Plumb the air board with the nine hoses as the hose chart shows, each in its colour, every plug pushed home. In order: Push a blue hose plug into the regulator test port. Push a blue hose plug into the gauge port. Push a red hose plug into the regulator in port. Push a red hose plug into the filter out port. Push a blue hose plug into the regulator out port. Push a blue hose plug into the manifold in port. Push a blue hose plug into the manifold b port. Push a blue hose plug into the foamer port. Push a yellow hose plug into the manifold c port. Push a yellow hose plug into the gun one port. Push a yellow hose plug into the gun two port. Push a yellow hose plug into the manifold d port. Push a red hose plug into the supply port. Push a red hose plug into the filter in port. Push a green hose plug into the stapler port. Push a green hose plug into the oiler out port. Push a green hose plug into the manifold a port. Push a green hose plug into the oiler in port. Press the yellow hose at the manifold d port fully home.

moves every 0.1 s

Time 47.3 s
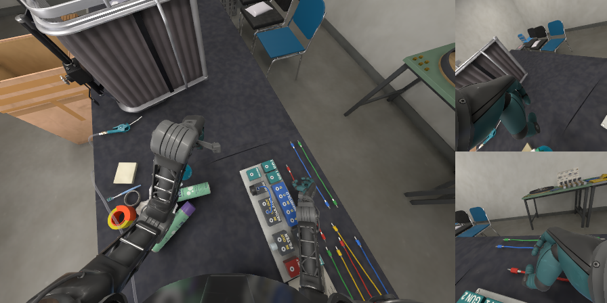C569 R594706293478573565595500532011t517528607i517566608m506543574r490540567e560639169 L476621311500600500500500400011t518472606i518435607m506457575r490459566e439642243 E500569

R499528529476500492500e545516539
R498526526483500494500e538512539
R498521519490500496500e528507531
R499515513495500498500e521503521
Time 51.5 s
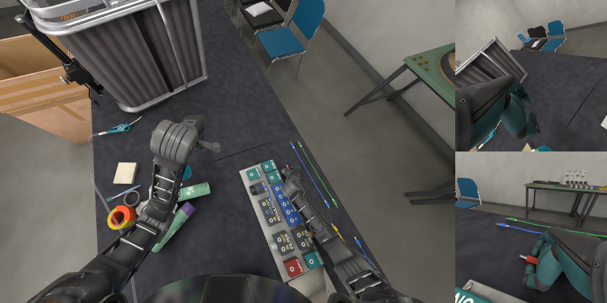C569 R590726312484587547594499534011t518528606i518566608m507543573r490540566e597641205 L476621311500600500500500400011t518472606i518435607m506457575r490459566e439642243 E500569

Rr499501500
hold
Rt500504500i501496500
R499503499t500505498i501496498m500500501r500500499
Rt501511496i502490496m500500498r500500497
Rt501516492i502486492m500500497
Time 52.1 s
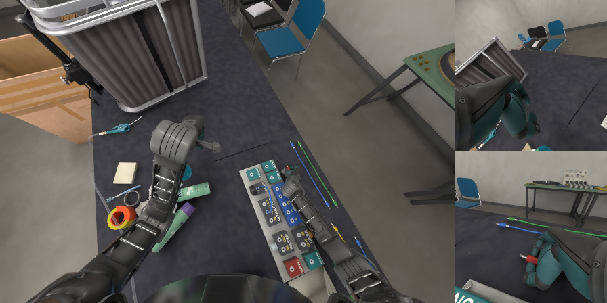C568 R593724313483587547594499534006t518532606i518562607m507543573r490540565e601638206 L479618312500600500501500400011t518472606i518435607m506457575r490459566e442639243 E500569

Rt501515493i502487494m500500497r500500497
R500502499t500510496i501492497m500500497r500500497
Rt500508497i501493498m500500497
Rt500506498i501494498m500500497r500501497
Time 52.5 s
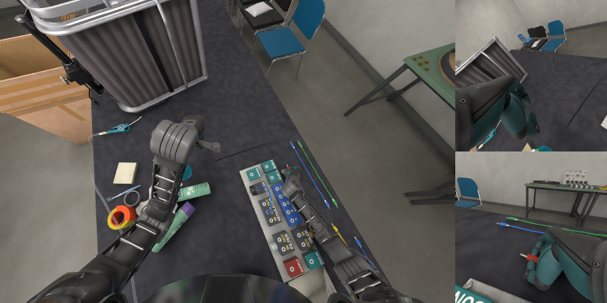C568 R593724313483587547594499534001t518536604i518559606m507544568r490541561e601638206 L479618312500600500501500400011t518472606i518435607m506457575r490459566e442639243 E500569

Rt500504499i501495499m500500497r500501497
Rt500503500i500497500m500500497
Rt500502500i500498500r500501497
Rt500501500m500501499r500501499
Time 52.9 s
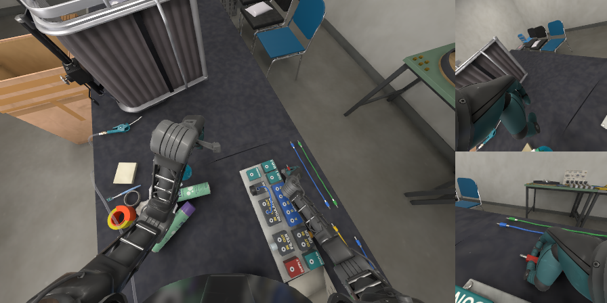C568 R593724313483587547594499534001t518535605i518560607m507544565r490542558e601638206 L479618312500600500501500400011t518472606i518435607m506457575r490459566e442639243 E500569

Ri500499500m500501501
Rt500502500i501498500m500500503r500499503
Rt500508497i501493497
Rt501515493i502487493m500500501r500499501
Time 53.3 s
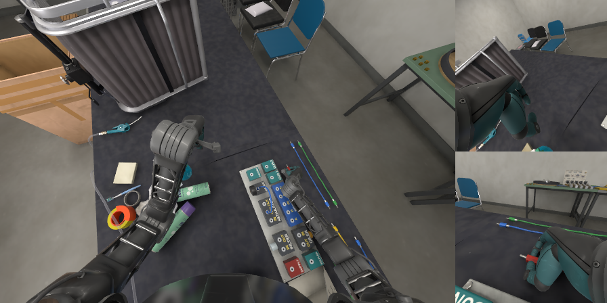C568 R593724313483587547594499534002t518535605i519560607m507544567r490541559e601638206 L479618312500600500501500400011t518472606i518435607m506457575r490459566e442639243 E500569

Rt502518491i503484491m500500498r500501499
Rt502517491r500501498
Rm500500497r500501498
Rm500501498r500501498
hold
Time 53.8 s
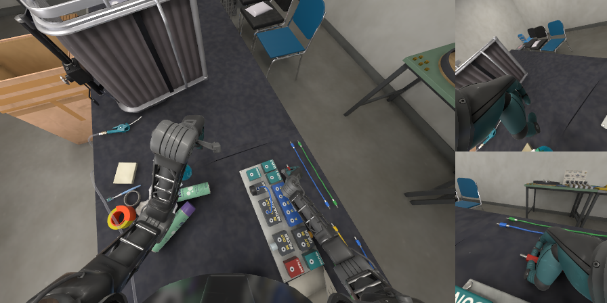C568 R593724313483587547594499534001t518536605i518559607m507545563r490543557e601639206 L479618312500600500501500400011t518472606i518435607m506457575r490459566e442639243 E500569

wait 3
R500499499
R500495499
R500488499
R500482500
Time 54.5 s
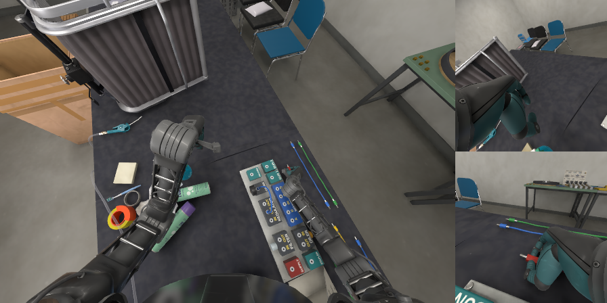C568 R593722313483587547594499534001t518536605i518559607m507545563r490543556e602638205 L479618312500600500501500400011t518472606i518435607m506457575r490459566e442639244 E500569

R500480500
R500482500
R500490499
hold
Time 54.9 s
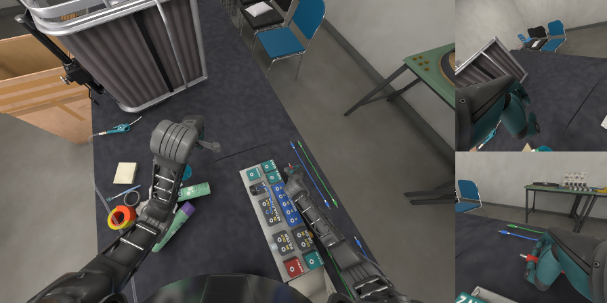C568 R593715313483587547594500534001t518536605i518559607m507545563r490543556e604636203 L479618312500600500501500400011t518472606i518435607m506457575r490459566e442639244 E500569

hold
hold
R503497499498498500500
R506495497496496499500e515491502
R510493496492491497500
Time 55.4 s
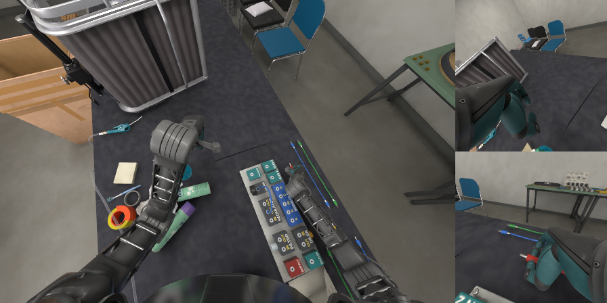C568 R592716310483588544593500536001t518536605i518559607m507545563r490543556e604637201 L477620311500600500500500400011t518472606i518435607m506457575r490459566e440641242 E500569

R511492494488487495500
R512491492485483492500
R512491490482481490500
R511492489481479487500
